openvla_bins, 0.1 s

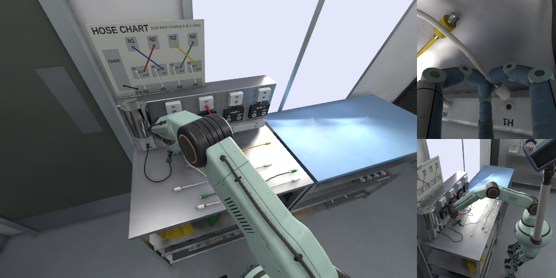R -136 72 863, 27 46 85, -75 -46 48, 3, tips 0 -10 132, 12 5 132, -5 1 132. Base. Head -15 45. Camera 696, 0 -71 -71

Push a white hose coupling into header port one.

128 128 128 128 128 128 0 128 127 129 130 129 129 126 129 130 128 128 128 128 128
